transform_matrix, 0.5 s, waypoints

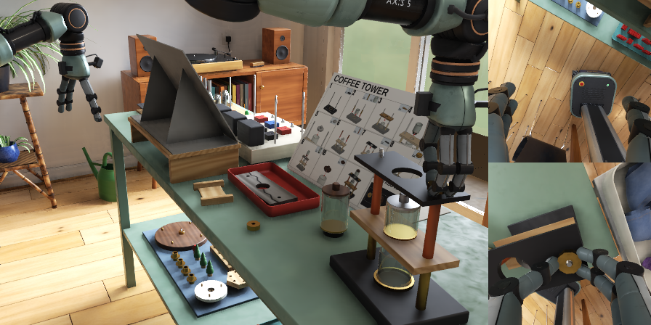R 382 -682 242, -1 0 -100, -74 -67 1, 19, tips 0 -21 145, 12 16 146, -12 14 146. L 389 238 193, 0 0 -100, 0 -100 0, 126, tips 0 75 145, 12 -74 147, -12 -74 147. Base. Camera -304 -889 525, 72 60 -36, 64 -77 0
right matrix: 0.670 -0.742 -0.007 0.382 -0.742 -0.670 -0.002 -0.682 -0.004 0.006 -1.000 0.242; gripper: 0.019; thumb: 0.000 -0.021 0.145; index: 0.012 0.016 0.146; middle: -0.012 0.014 0.146
left matrix: 1.000 0.000 -0.002 0.389 0.000 -1.000 0.002 0.238 -0.002 -0.002 -1.000 0.193; gripper: 0.126; thumb: 0.000 0.075 0.145; index: 0.012 -0.074 0.147; middle: -0.012 -0.074 0.147
base: 0.000 0.000 0.000

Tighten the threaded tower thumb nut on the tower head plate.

right matrix: 0.551 -0.834 -0.003 0.385 -0.834 -0.551 -0.002 -0.682 0.000 0.004 -1.000 0.242; gripper: 0.004; thumb: 0.000 -0.002 0.137; index: 0.012 0.002 0.141; middle: -0.012 -0.002 0.139
left matrix: 1.000 0.000 -0.001 0.389 0.000 -1.000 0.002 0.238 -0.001 -0.002 -1.000 0.193
base: 0.000 0.001 0.000
